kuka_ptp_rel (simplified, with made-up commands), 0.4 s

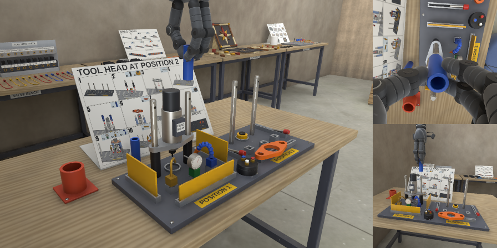R joints 121 22 -119 96 -71 26 -30, 802 -85 1125, 1 0 -100, -98 -19 -1, 14, tips 0 -19 176, 15 18 178, -15 18 178. Torso joints 713. Base. Camera 180 291 1213, 80 -48 -36, -51 -86 0

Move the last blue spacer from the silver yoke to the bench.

PTP_REL {A1 -1.96, A2 1.74, A3 -2.60, A4 -3.74, A5 0.75, A6 -1.09, A7 -5.55}
GRIP(0.0)
SET_thumb({thumb_x 0.0, thumb_y -1.5, thumb_z 0.9})
SET_index({index_x 0.0, index_y -1.0, index_z -1.0})
SET_middle({middle_x 0.0, middle_y -0.9, middle_z 0.1})
